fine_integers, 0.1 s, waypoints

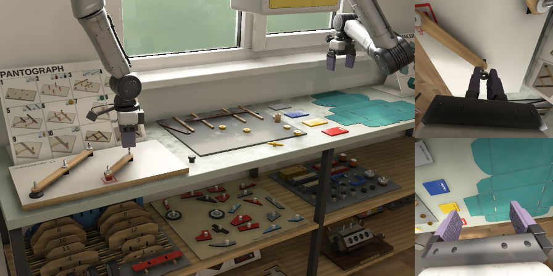R 165 -447 189, 0 0 -100, 0 -100 0, 94. L 46 510 81, 0 -1 -100, 96 -27 0, 16. Base. Camera -1130 929 600, 80 -47 -38, -50 -87 2
16477,-44676,18901,-31404,-30,45,9400,4563,51002,8060,24960,18964,-57,1620,0,0,0

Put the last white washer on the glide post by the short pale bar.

16477,-44677,18932,-31410,-3,-9,9400,4320,51094,7864,24988,18942,-57,0,22,20,4
